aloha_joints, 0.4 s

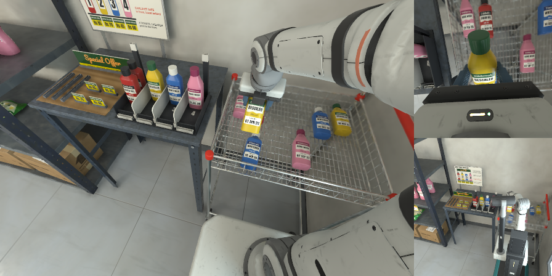R joints -23 -4 122 -13 44 33, 464 136 1013, 36 -2 -93, -3 -100 1, 58. Torso joints 389. Base. Camera -4 170 1413, 59 16 -79, 27 -96 0
[-0.408, -0.073, 2.132, -0.230, 0.762, 0.580, 0.52, 0.389, 0.000, 0.000, 0.000]

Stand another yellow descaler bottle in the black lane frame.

[-0.759, -0.042, 2.088, -0.718, 0.726, 1.239, 0.43, 0.389, 0.000, 0.000, 0.000]
